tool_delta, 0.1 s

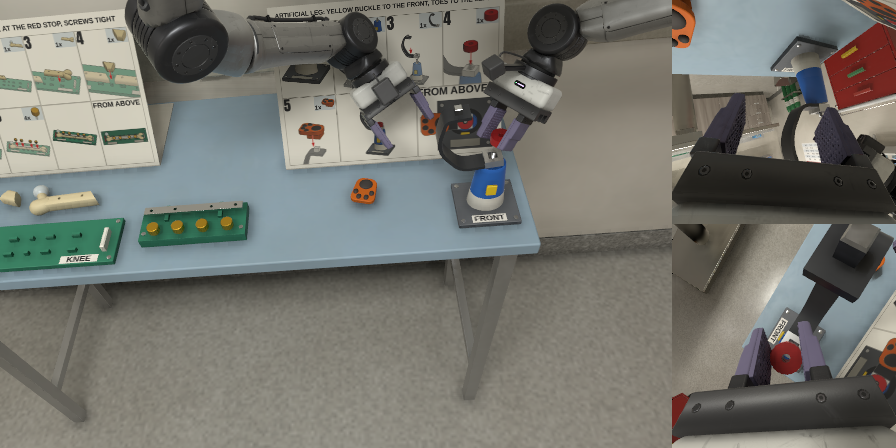R 203 664 666, -48 77 -42, -66 0 75, 31. L 64 701 742, 52 72 -45, 84 -35 40, 75. Camera 1637, -7 79 61, 100 8 0

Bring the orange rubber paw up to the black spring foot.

R502504502500500500469 L518470501493525467500
